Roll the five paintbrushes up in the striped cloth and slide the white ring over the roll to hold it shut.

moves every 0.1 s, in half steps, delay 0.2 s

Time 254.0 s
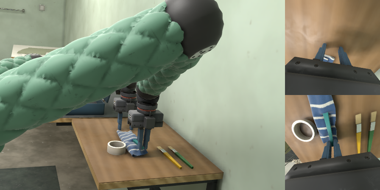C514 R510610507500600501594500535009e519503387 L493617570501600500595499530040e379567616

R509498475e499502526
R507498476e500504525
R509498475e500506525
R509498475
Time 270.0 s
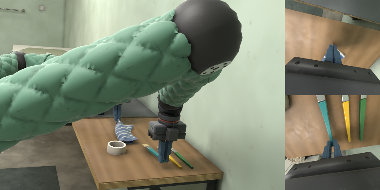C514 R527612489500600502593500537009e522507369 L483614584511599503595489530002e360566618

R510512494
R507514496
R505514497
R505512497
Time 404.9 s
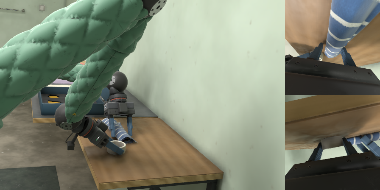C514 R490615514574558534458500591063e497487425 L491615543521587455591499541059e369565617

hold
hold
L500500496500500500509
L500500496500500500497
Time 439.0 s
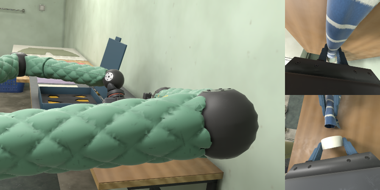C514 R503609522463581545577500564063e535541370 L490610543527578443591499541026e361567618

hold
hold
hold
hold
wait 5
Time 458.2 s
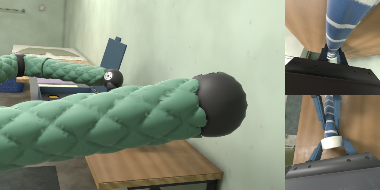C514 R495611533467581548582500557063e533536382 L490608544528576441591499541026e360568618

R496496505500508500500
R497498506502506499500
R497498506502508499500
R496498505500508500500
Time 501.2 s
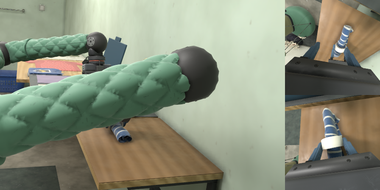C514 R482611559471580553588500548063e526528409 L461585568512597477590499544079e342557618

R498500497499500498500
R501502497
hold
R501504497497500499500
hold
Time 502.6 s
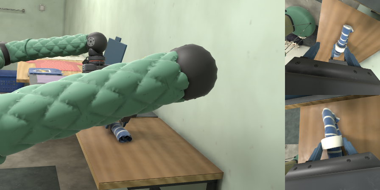C514 R482612559472581551587500548063e526527410 L461585568512597477590499544079e342557618

R500502496
hold
hold
R501500497500500500509
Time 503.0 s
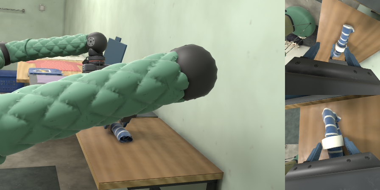C514 R481612559472581551587500548072e526527410 L461585568512597477590499544079e342557618

hold
hold
hold
hold
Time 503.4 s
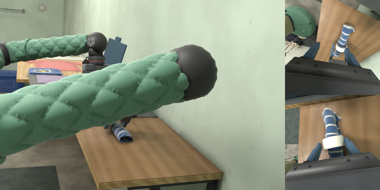C514 R482612559472581551587500549072e526527410 L461585568512597477590499544079e342557618

hold
R501494493502500499506
R503484489
R506470483
R511456475
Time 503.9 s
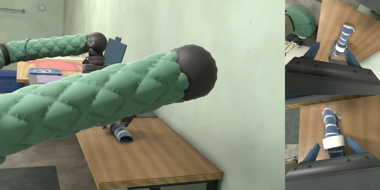C514 R482611559472581551587500549087e526527409 L461585568512597477590499544079e342557618

R513450465497500499503
R511448457496498497500
R507448450494494497500
R506448442491492496500
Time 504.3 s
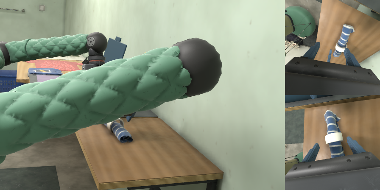C514 R484603554472581551587499548090e526522403 L461585568512597477590499544079e342557618

R508448436491492496500e494486497
R504448434490490494500e494486497 Le476506498
R506450433490490494500e491480500
R508448436490490494500
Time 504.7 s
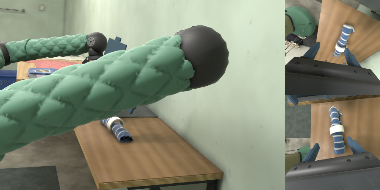C514 R485593544472584546585500552090e526517392 L461585568512597477590499544079e342557618

R508454445490492494500
R506462458491494496500
R502476471495496498500
hold
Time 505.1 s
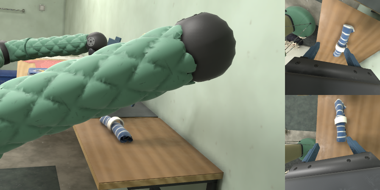C514 R486582531473589538582500558090e525511382 L461585568512597477590499544079e341556617

R502498495
hold
hold
hold
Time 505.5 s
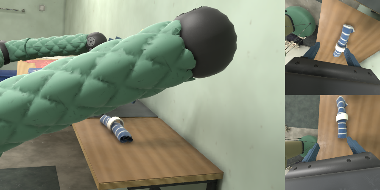C514 R487577526474590535580501560090e524510379 L461585568512597477590499544079e341556617

hold
hold
hold
hold
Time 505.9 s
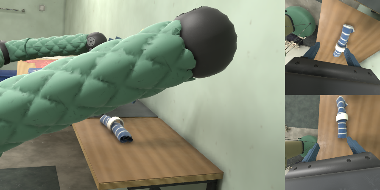C514 R487577526473590535580501560090e524510379 L461585568512597477590499544079e341556617

hold
hold
hold
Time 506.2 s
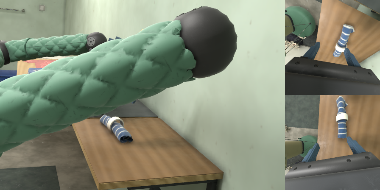C514 R487577526473590535580501560090e524510379 L461585568512597477590499544079e341556617

hold
hold
hold
hold
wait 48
done
